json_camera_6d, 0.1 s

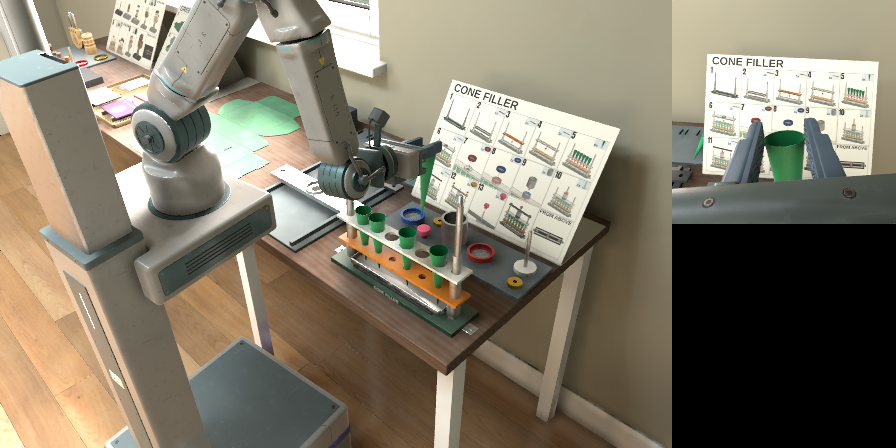R 171 -148 1114, 70 -32 63, 71 26 -66, 34. Base. Camera 832, -7 -81 -58
{"arm": {"position": [0.171, -0.148, 1.114], "rotation": [-0.044, -0.911, -0.410, 0.708, 0.261, -0.656], "gripper": 0.034}, "base": [0.000, 0.000, 0.000]}

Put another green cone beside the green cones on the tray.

{"arm": {"position": [0.163, -0.115, 1.073], "rotation": [-0.104, -0.844, -0.527, 0.700, 0.314, -0.641], "gripper": 0.031}, "base": [0.000, 0.000, 0.000]}
